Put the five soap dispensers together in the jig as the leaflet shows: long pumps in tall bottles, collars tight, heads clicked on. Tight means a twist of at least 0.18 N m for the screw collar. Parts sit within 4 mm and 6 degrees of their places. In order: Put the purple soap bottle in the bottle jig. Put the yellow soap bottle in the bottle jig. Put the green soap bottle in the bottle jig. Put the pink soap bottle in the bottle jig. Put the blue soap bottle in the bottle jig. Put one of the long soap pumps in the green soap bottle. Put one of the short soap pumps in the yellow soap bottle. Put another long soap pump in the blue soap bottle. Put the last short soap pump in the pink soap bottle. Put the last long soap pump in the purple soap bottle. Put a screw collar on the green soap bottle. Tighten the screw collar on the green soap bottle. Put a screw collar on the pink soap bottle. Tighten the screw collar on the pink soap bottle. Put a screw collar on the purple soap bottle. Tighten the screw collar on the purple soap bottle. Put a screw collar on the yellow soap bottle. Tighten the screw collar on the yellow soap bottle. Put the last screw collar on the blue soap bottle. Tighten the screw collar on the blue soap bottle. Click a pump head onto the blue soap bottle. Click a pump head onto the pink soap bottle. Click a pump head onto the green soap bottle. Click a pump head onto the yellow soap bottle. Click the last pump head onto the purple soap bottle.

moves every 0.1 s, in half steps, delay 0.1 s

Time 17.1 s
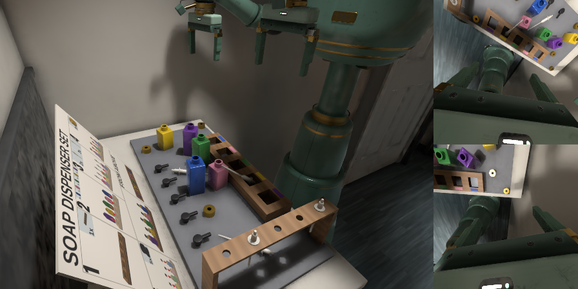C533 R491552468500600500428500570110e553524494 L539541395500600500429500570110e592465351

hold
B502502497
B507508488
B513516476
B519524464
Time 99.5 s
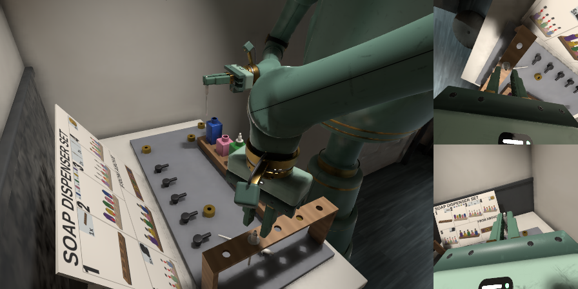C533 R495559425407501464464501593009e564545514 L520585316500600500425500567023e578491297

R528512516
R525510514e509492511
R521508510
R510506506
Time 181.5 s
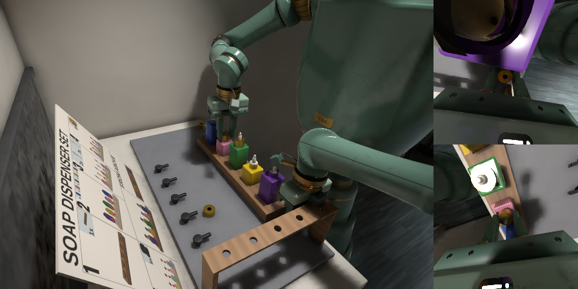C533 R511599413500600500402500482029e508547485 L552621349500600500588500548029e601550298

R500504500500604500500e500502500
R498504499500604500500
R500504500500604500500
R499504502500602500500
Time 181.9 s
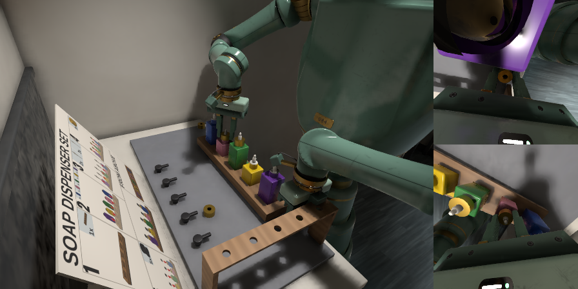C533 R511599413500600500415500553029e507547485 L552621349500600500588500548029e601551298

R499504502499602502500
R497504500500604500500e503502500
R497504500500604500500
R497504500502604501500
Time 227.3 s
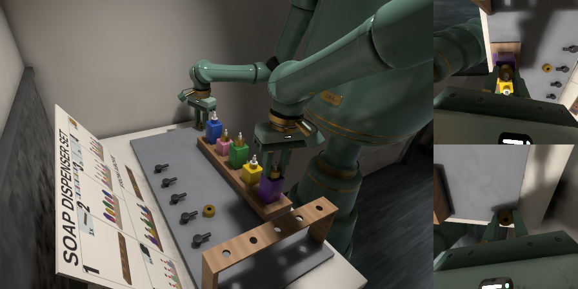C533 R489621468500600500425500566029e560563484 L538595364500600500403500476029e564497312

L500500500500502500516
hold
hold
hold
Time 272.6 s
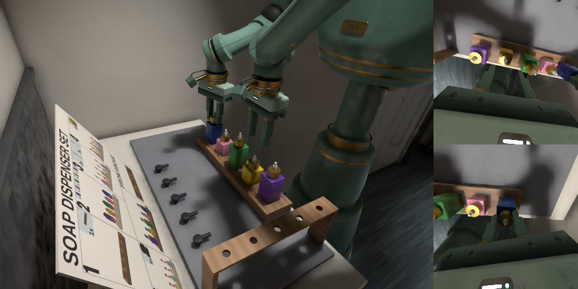C533 R502593429500600500435500576029e549521481 L529582380500600500453500588045e559476339

R503500500500608500500
R501500498500608500500
R501500498498606499500
R501500498498606499500
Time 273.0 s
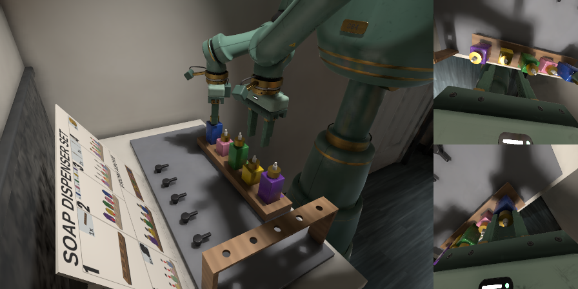C533 R501594429500600500518500598029e559526472 L529582380500600500453500588045e559476339

R501500498500608500500
R501498498500608500500
R501500498500608500500
R501500498500600500500
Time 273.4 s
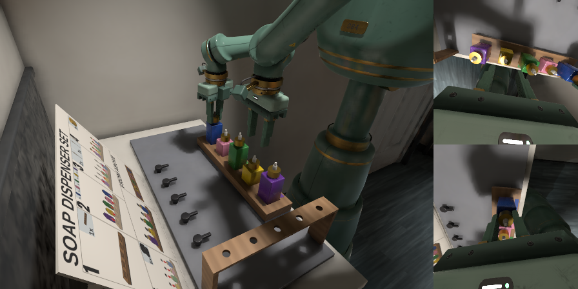C533 R501594430500600500576500565029e565527463 L529582380500600500453500588045e559476339

R503500497500564500500
hold
R501500498
hold
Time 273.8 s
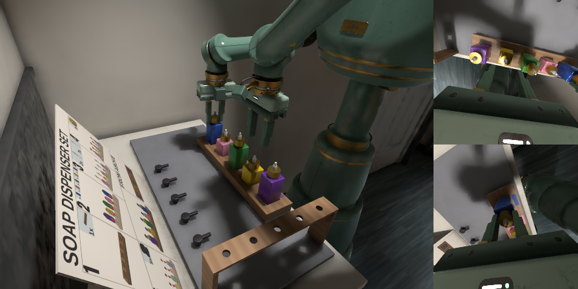C533 R502594430500600500595500531029e568527455 L529582380500600500453500588045e559476339

R501500498500500500514
R501500498500500500511
hold
hold
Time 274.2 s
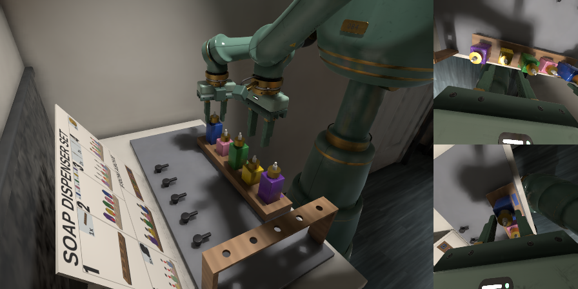C533 R502594429500600500595500531040e569527455 L529582380500600500453500588045e559476339

R499498502500492500500
R499498502500456500500e487502528
R500498500500416500500
R500500500500396500500
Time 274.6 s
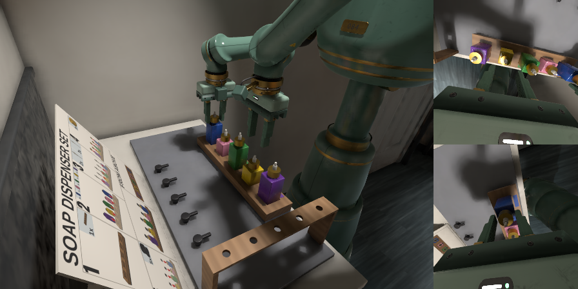C533 R502594429500600501581500558040e566527460 L529582380500600500453500588045e559476339

R500500500498392499500
R500500500498394499500e463492556
R500498500498394499500
R500498500498392499500
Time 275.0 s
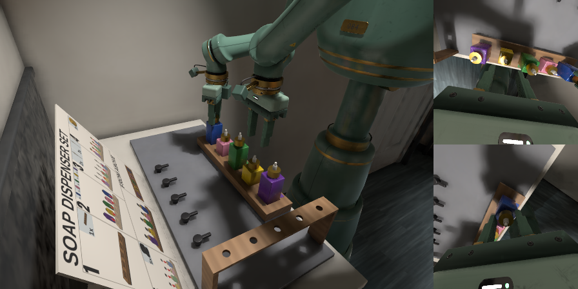C533 R502594429500600500516500599040e559525471 L529582380500600500453500588045e559476339

R500500500500392500500
R500500500500392500500
R501498498498394499500
R500498500498392499500
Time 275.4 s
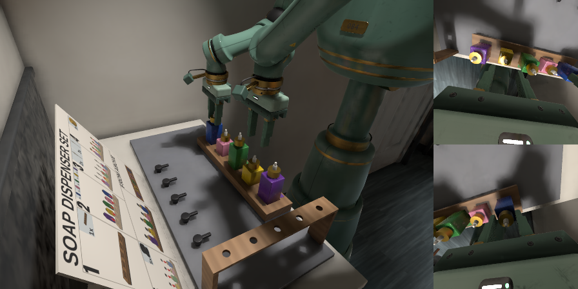C533 R502594429500600500442500581040e551522479 L529582380500600500453500588045e559476339

R500498500500392500500
R502500501500394500500
R500500500500392500500
R501500498498392499500
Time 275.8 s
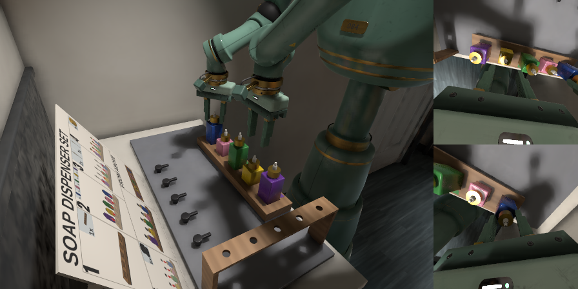C533 R502594429500600500401500516040e544518485 L529582380500600500453500588045e559476339

R501498498498394499500
R500498500500392500500
R500498500500392500500
R500498500500392500500
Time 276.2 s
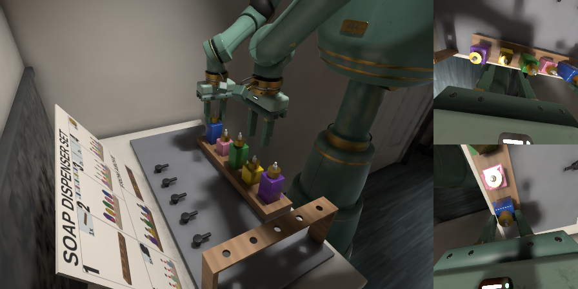C533 R502594429500600500419500441040e537514488 L529582380500600500453500588045e559476339

R500500500500392500500
R502500501500394500500
R502500501500392500500
R500498500498392499500
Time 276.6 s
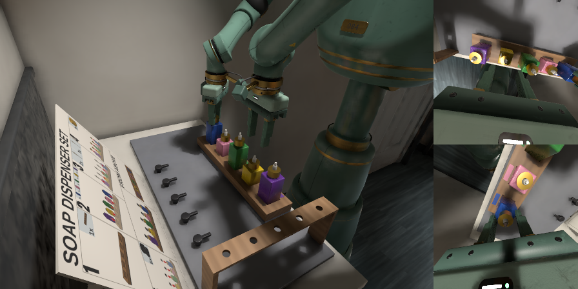C533 R502594429500600500474500403040e533511489 L529582380500600500453500588045e559476339

R500498500498392499500e483488501
R500498500500392500500
R501498498500392500500
R502498501500392500500
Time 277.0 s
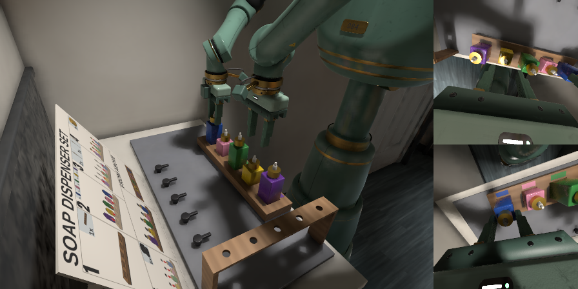C533 R502594429500600500559500419040e528508489 L529582380500600500453500588045e559476339

R500498500500400500500
R500500500500436500500
hold
hold
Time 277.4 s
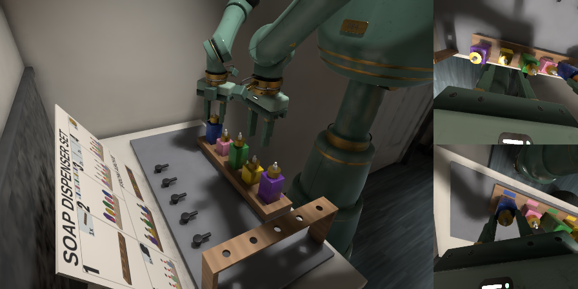C533 R502594430500600500590500456040e525506489 L529582380500600500453500588045e559476339

hold
R501498498500500500460
hold
hold
hold
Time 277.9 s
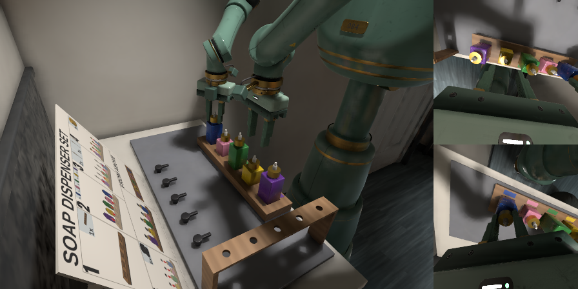C533 R502594430500600501590500456029e525506489 L529582380500600500453500588045e559476339

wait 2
R500500500498544499500
R500500500498588499500
R503500500500608500500
R503500500500608500500e523518501
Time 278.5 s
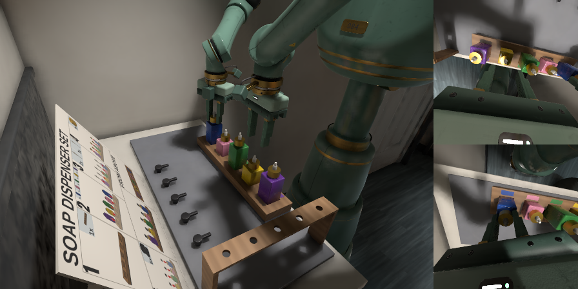C533 R502594430501600500565500424029e527507489 L529582380500600500453500588045e559476339

R503500500500610500500
R503500500500610500500
R501500498500608500500
R501500498500608500500
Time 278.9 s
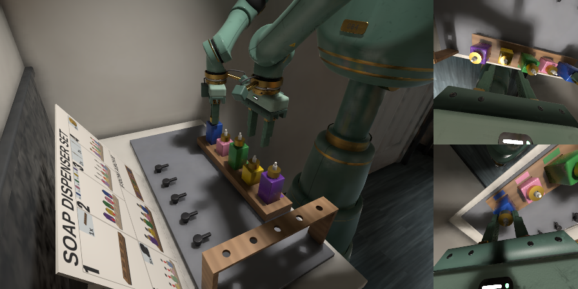C533 R502594429500600500491500400029e532511489 L529582380500600500453500588045e559476339

R501500498500610500500
R501500498500608500500e529520493
R501500498498610499500
R501500498499608502500
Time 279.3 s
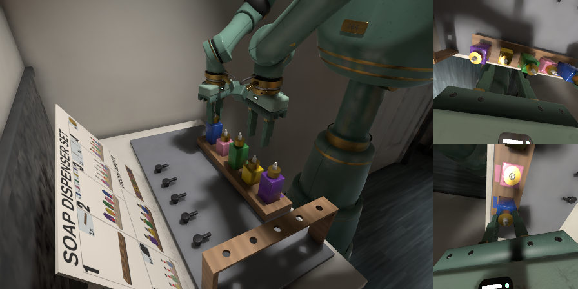C533 R502594429500600500423500436029e537515487 L529582380500600500453500588045e559476339

R501500498500610500500
R501500498500608500500
R501500498498610499500
R501500498499610502500
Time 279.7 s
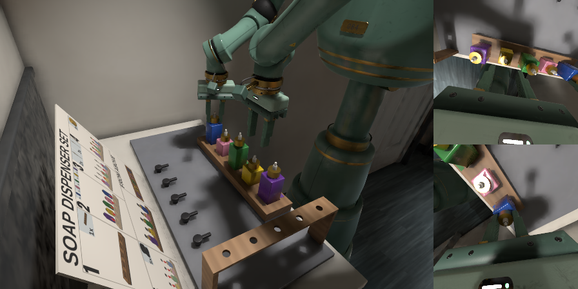C533 R502594429500600501401500510029e543518485 L529582380500600500453500588045e559476339

R501500498499608502500
R501500498500608500500e540520471
R500500500498610499500
R501500498500608500500
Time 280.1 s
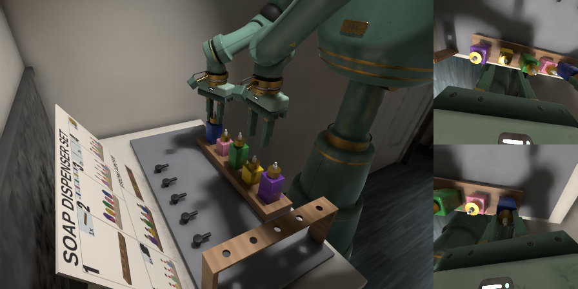C533 R502594429500600500430500571029e549521481 L529582380500600500453500588045e559476339

R501500498500608500500
R501500498499610502500
R501500498499608502500
R500500500500608500500
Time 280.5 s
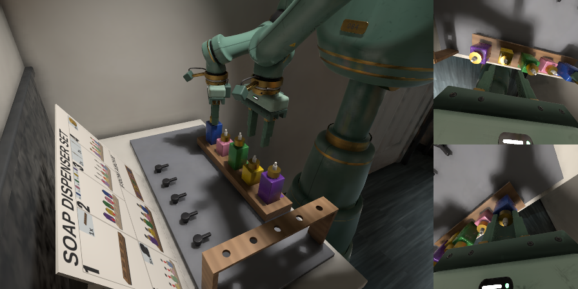C533 R502594429500600500512500599029e559526471 L529582380500600500453500588045e559476339

R500500500500610500500
R501500498500602500500
R500500500500568500500
hold
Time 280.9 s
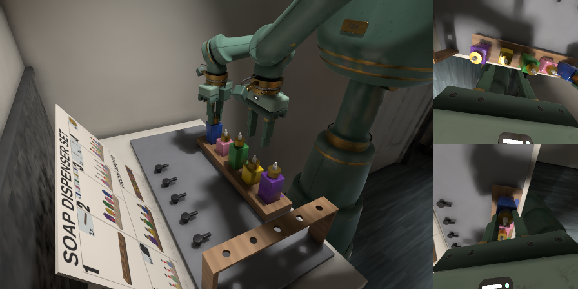C533 R502594429500600500575500567029e565527462 L529582380500600500453500588045e559476339

hold
hold
R502500501500502500515
R500500500500502500509
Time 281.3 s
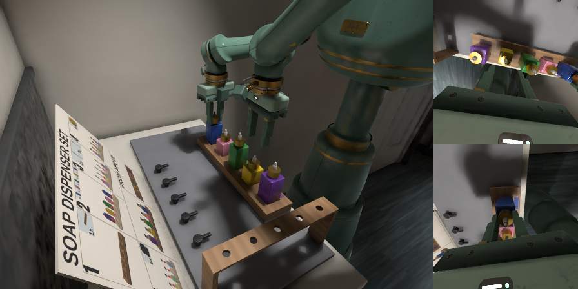C533 R502594429500600500578500563029e565527461 L529582380500600500453500588045e559476339

R500500500
hold
R502496501
R502490501502496501500
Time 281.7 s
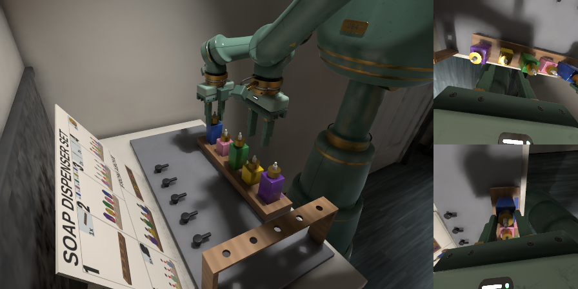C533 R502594429500600500578500562038e565527461 L529582380500600500453500588045e559476339

R501480498500492500500
R501470498500488500500e502500507
R500462500500486500500
R499456502500484500500
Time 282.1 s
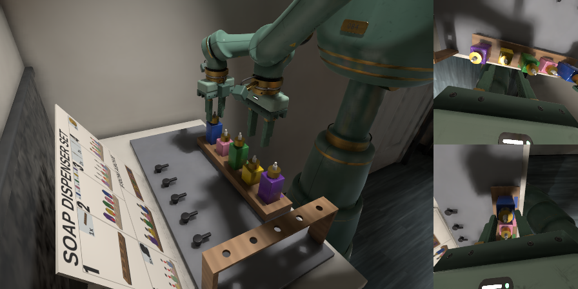C533 R502589429500600500574500567038e566527462 L529582380500600500453500588045e559476339

R500464500500486500500
R500482500
R500496500
hold
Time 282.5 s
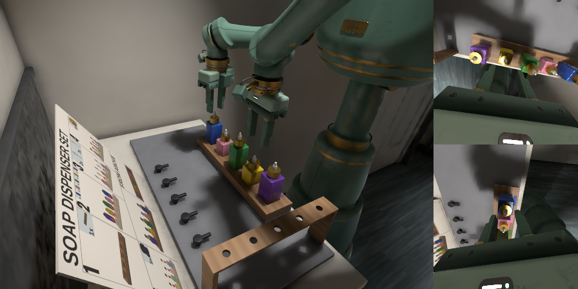C533 R502584429500600500569500573038e567527462 L529582380500600500453500588045e559476339

hold
R497498497500496500500
R492496494502492501500
R486492488502488504500
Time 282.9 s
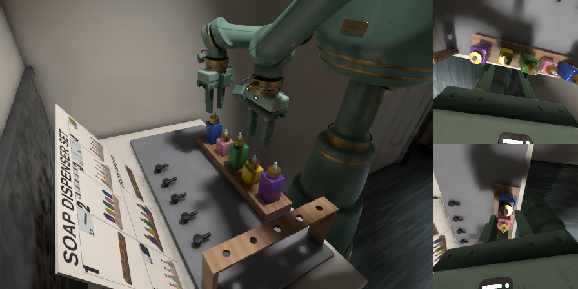C533 R501583429500600501567500574038e566527461 L529582380500600500453500588045e559476339

R480490483502482504500
R474488478503476505500
R469486474503472505500
R468486473505470507500
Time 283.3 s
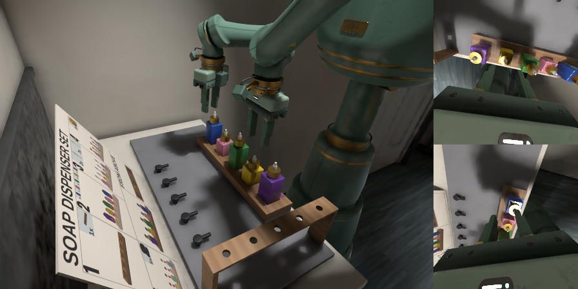C533 R496581424496600502554500584038e560526460 L529582380500600500453500588045e559476339

R465486473504468508500
R464490472504468508500
R465494470501468508500
R463498469499468510500
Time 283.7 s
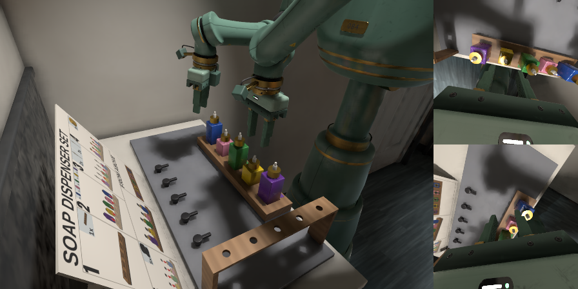C533 R488579418489599503533500594038e552524459 L529582380500600500453500588045e559476339

R463500469498468509500
R463500469498468509500e458488506
R463500469499468510500
R463500469499468510500
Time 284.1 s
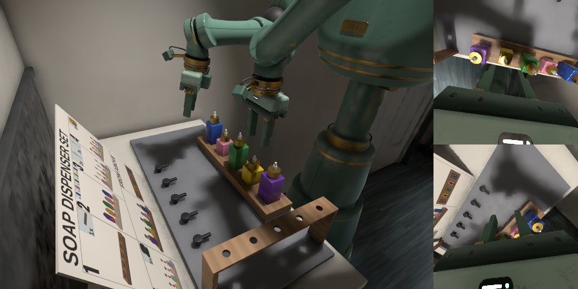C533 R480580412482598500510502600038e544522460 L529582380500600500453500588045e559476339

R463498469497468510500
R463498469497470510500
R463500469499468510500
R463500469499468510500
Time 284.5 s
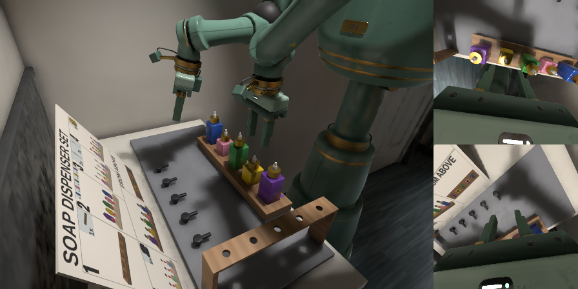C533 R472580405476597494486503599038e537519458 L529582380500600500453500588045e559476339

R463500469499468510500
R463500469499470510500
R466500472498470509500
R471500475498474509500
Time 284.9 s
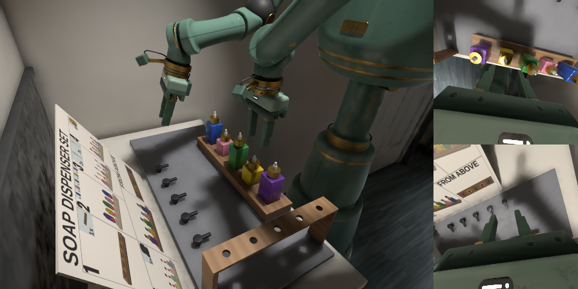C533 R465580398472595488464501593038e531515455 L529582380500600500453500588045e559476339

R476500479499478507500
R485498484499484504500
R491498489499490504500
R494498495
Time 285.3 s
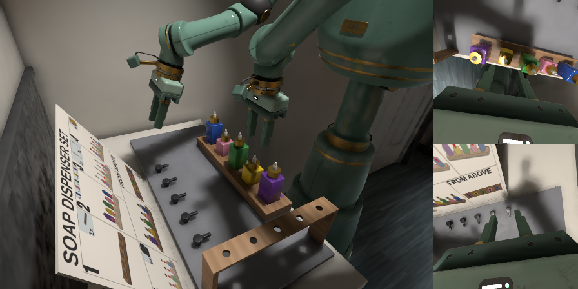C533 R461580395470594484453500588038e528512453 L529582380500600500453500588045e559476339

hold
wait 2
R502500501
R502506501
R502512501e503514497 Le497500495
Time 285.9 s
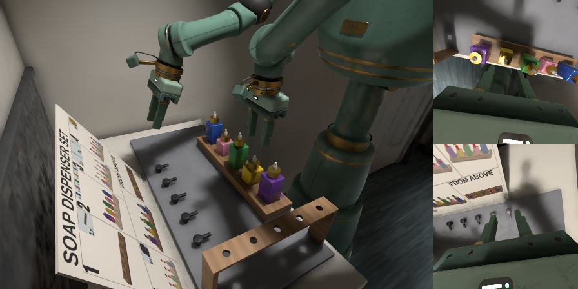C533 R460580395469594484453500588038e528512453 L529582380500600500453500588045e559476339

R500516500e505524497 L500498500e495502490
R502522501e507532495 Le495504488
R500526500e505532494 Le493504489
R501534498e505538494 Le493506489
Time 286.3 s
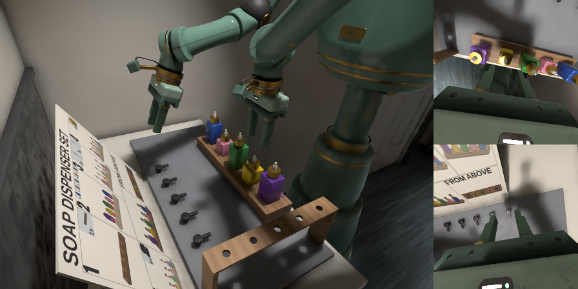C533 R460585395469594484453500588038e529518452 L529582380500600500453500588045e558477337

R501536498e505542494 L503498500e493506486
R502540501e507546495 Le493506486
R502542501e507546495 Le495508488
R502542501e505546494 Le495510488
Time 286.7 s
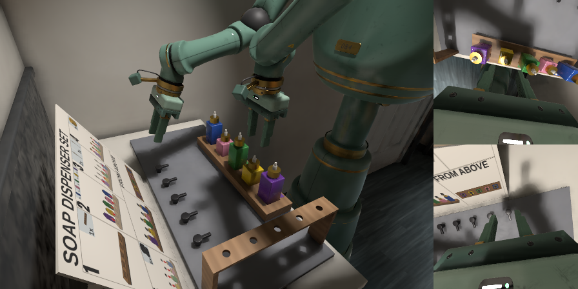C533 R460593395470594484453500588038e530527451 L529581380500600500453500588045e557478334

R500542500e504544495 Le496510489
R500542500e504544495 Le496510489
R500540500e504544495 Le498510490
R503538500e507546495 Le496510492
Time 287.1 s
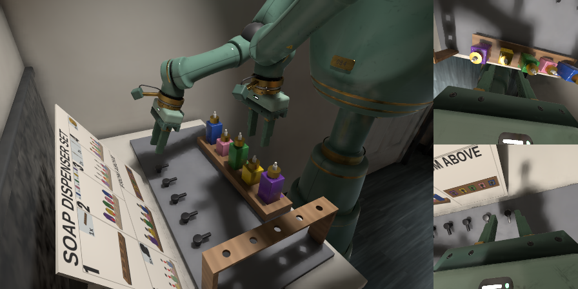C533 R460602395470594484453500588038e531537450 L529581380500600500453500588045e556480331

R500534500e505544497 L502502501e496510492
R500528500e504538495 Le498508493
R500522500e505530494 Le500508494
R503518500e505522494 Le500506494
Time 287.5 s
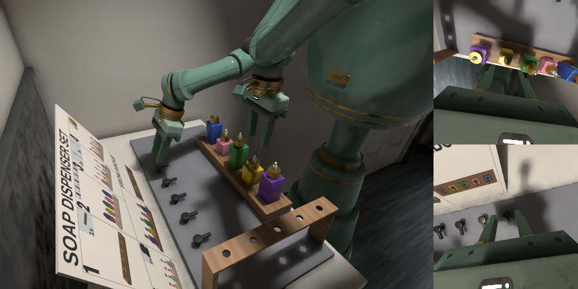C533 R460609395469594484453500588038e532545449 L529582380500600500453500588045e556482330

R503514500e505516494
hold
hold
R500500500
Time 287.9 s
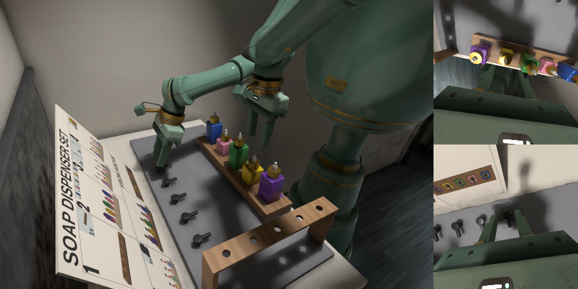C533 R460611395469594484453500588038e533547448 L529581380500600500453500588045e556482330

hold
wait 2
R500506500
R500512500
R500520500
